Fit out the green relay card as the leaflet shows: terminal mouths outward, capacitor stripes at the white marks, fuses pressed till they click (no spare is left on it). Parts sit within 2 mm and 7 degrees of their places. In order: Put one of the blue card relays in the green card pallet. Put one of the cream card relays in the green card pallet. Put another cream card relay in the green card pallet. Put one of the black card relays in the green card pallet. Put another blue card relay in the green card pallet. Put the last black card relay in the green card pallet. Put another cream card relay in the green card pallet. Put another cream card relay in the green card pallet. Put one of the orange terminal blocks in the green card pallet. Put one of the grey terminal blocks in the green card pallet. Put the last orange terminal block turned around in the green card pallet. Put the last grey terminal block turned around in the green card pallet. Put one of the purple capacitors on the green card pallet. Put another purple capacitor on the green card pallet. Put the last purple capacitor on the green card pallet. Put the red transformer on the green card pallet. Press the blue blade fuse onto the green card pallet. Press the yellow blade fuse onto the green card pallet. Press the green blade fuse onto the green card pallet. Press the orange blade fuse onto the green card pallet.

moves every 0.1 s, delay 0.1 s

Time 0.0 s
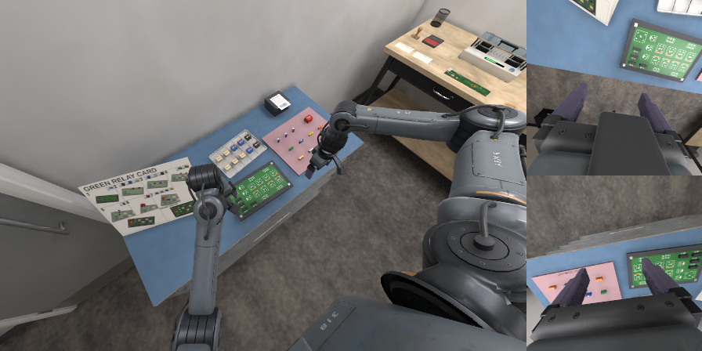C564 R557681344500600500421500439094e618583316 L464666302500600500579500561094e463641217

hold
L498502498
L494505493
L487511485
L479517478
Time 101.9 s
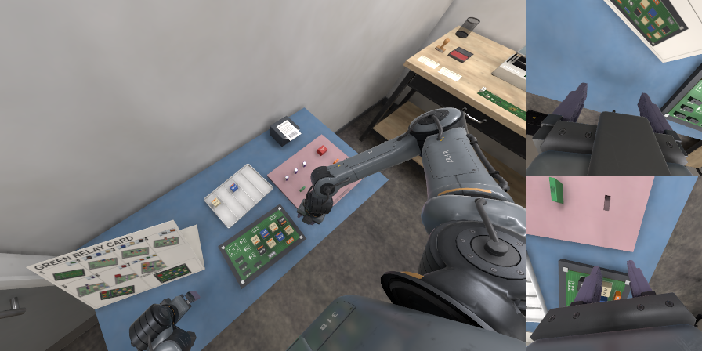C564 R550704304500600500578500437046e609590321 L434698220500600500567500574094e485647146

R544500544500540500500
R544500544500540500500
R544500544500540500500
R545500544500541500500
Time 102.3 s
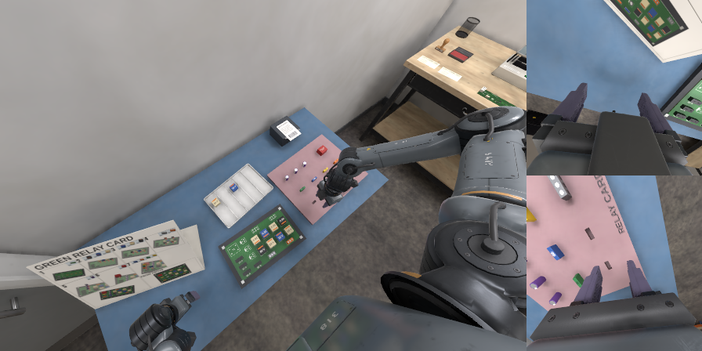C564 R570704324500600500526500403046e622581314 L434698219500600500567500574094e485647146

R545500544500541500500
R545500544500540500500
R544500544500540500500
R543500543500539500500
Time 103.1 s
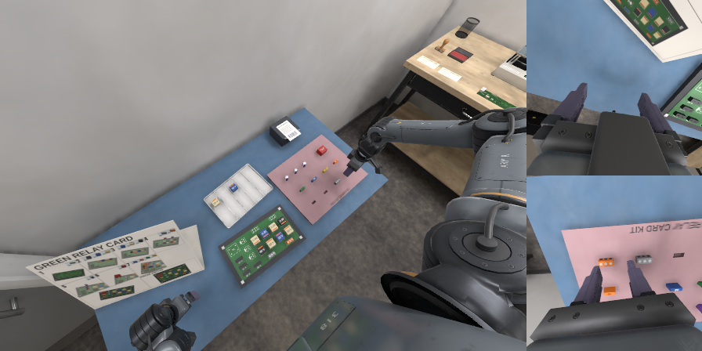C564 R605707358500600500426500433046e624581313 L433698220500600500567500574094e485647146

R504514504500504500500
R500507503
hold
hold
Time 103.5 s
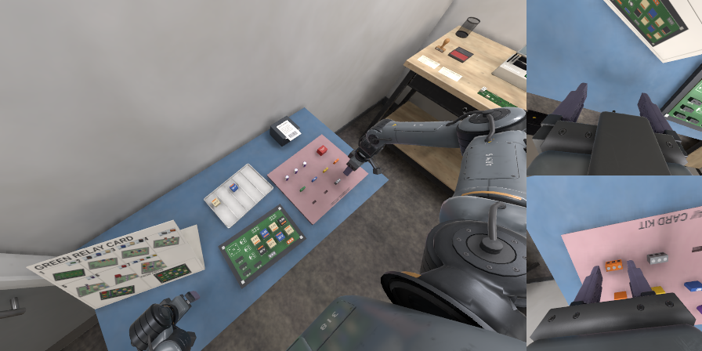C564 R606711359500600500423500436046e621583315 L434698219500600500567500574094e485647146

hold
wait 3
R500502500
R500505500
R500509500
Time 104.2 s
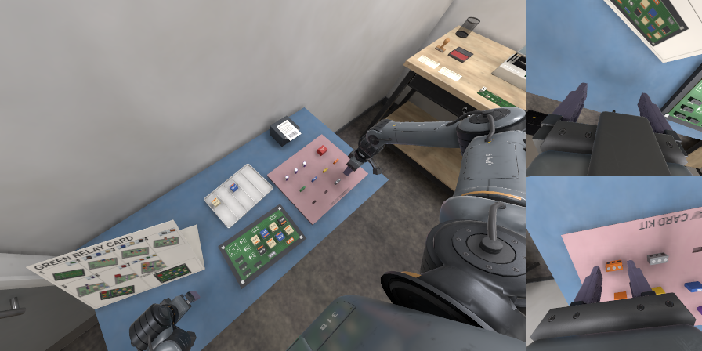C564 R606711360500600500423500436046e620584315 L434698219500600500567500574094e485647146

R500511500
R500509500
R500507500
hold
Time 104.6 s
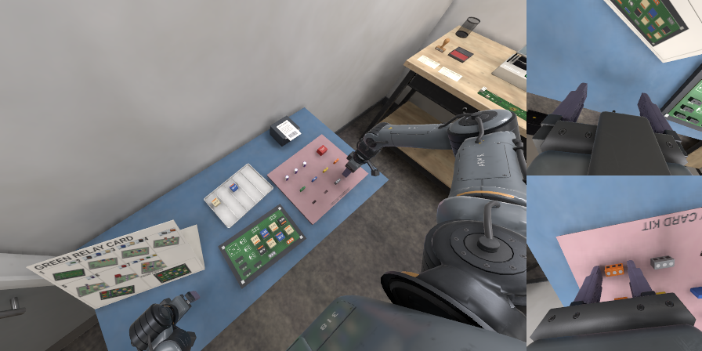C564 R606716360500600500423500436046e618586316 L434698219500600500567500574094e485647146

hold
R500500500501501500475
R500500500
R500500499500500500500
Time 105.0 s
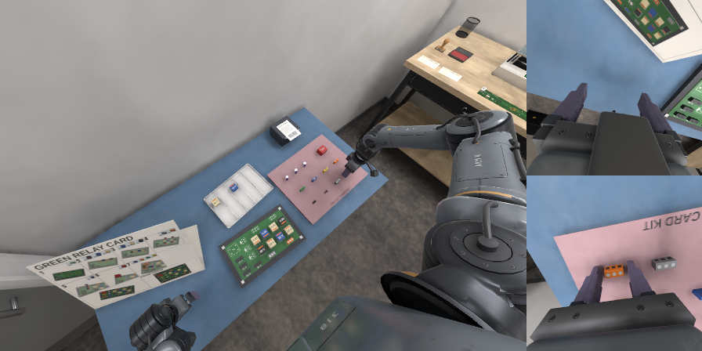C564 R606716360500600500423500436046e618586316 L434698219500600500567500574094e485647146

R500500500
hold
hold
hold
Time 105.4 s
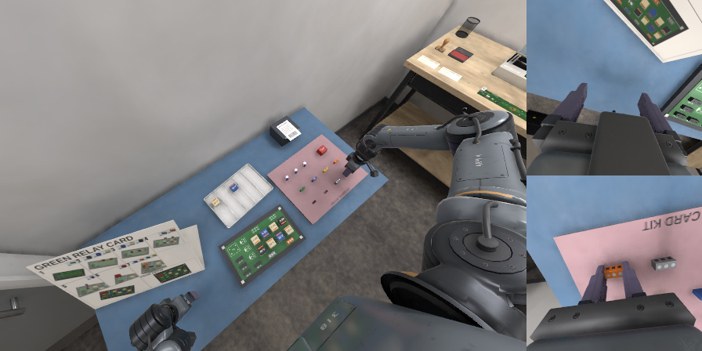C564 R606716360500600500423500436030e618586316 L434698219500600500567500574094e485647146

hold
R500493500
R499485499500499500500
R495474497500496500500
R487467493500490500500
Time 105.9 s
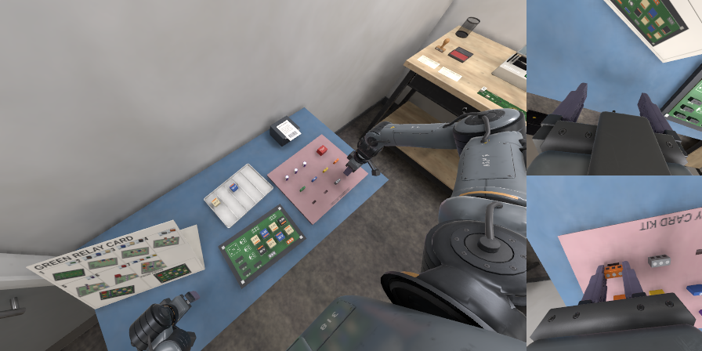C564 R605710359500600501425500434030e622582314 L434698219500600500567500574094e485647146

R470476482499477500500
R453489471499464500500
R444497466500458500500
R444500465500458500500
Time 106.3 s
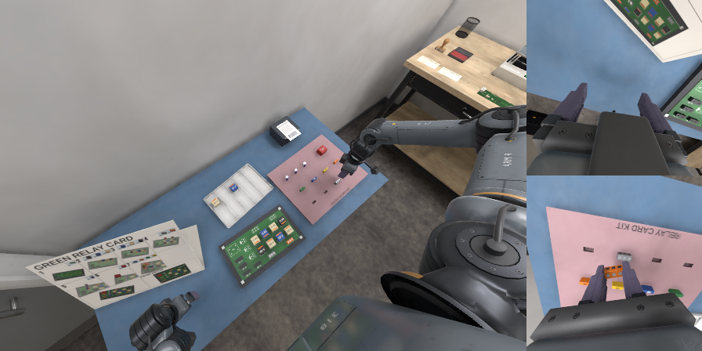C564 R586703348500600500464500407030e624579312 L433698219500600500567500574094e485647146

R445500466500458500500
R444500466500457500500
R444500466499457500500e474510518
R444501466499458500500
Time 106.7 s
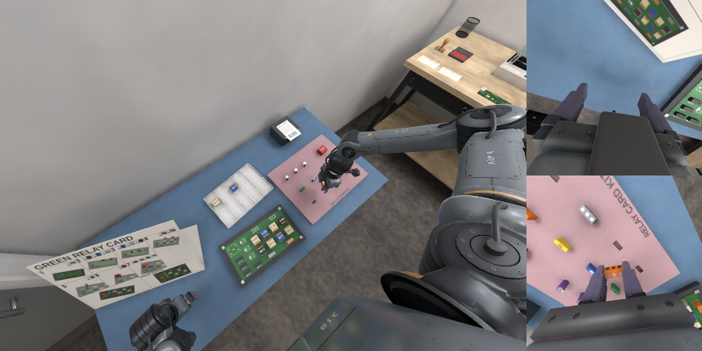C564 R562703332500600500530500404030e616583318 L434698219500600500567500574094e485647146

R444500467500458500500
R445501465500458500500
R445500466500458500500
R444500466500457500500e446516516
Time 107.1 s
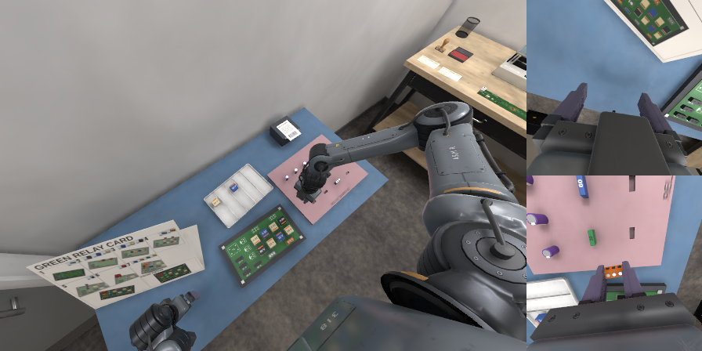C564 R537703317500600500582500443030e598591326 L434698219500600500567500574094e485647146

R444500466500457500500e440513514
R445500466500458500500e437512509
R445500466500458500500
R445500467500459500500
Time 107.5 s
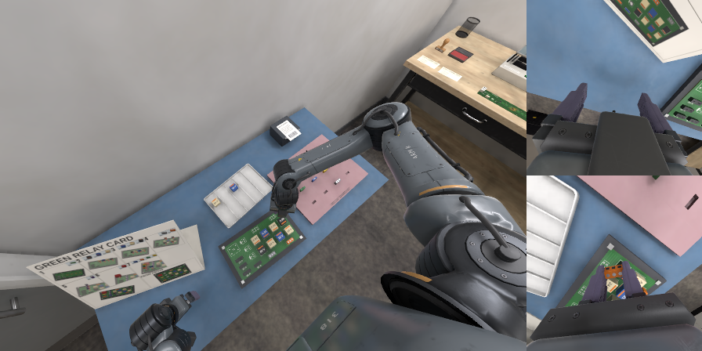C564 R512703301500600500600500506030e570597330 L434698219500600500567500574094e485647146

R450502469500462500500
R457505473500467500500
R470513481500477500500
R482520489499486500500
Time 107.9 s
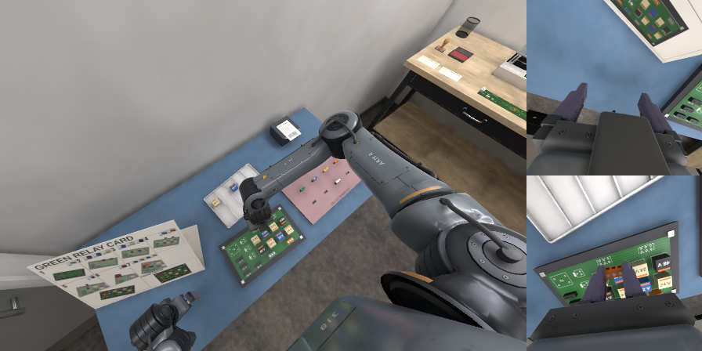C564 R494706290501600500585499552030e547601326 L433698219500600500567500574094e485647146

R493520495e488508493
R498515499500498501500
R500508501
hold
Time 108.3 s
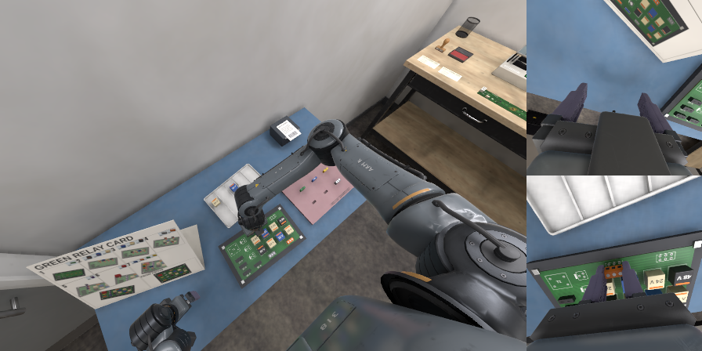C564 R492713289500600500582500558030e544603324 L434698219500600500567500574094e485647146

hold
R500500500
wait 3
R500502500
R500505500
R501506500500500499500
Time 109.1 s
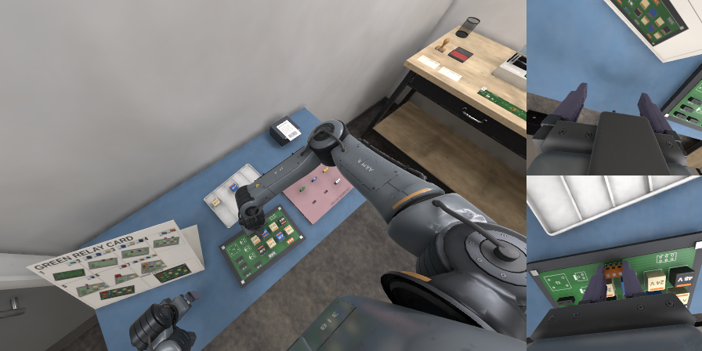C564 R492713289500600500582500558030e544604324 L434698219500600500567500574094e485647146

R500505500
R500503500
hold
hold
